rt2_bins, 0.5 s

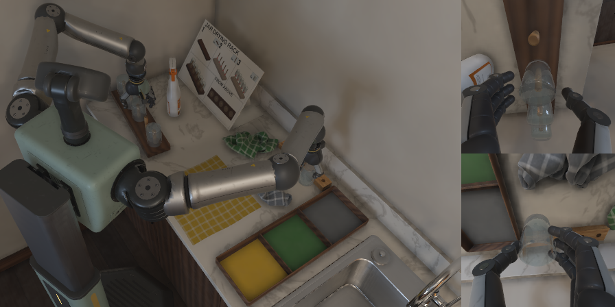R 662 -459 1036, 19 -6 -98, 35 94 1, 51, tips 0 -35 145, 23 25 146, 0 33 147, -23 24 147. L 536 268 1022, 9 15 -98, -84 54 1, 80, tips 0 50 145, 23 -47 147, 0 -48 146, -23 -48 146. Base. Camera -400 -730 2320, 56 32 -76, 57 -82 8

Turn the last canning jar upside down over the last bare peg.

0 112 159 169 179 112 141 182 128 128 128 128 128 128 128 128 128 128 128 128 117 91 180 127 128 126 93 128 128 128 128 128 128 128 128 128 128 128 128 128 128 128
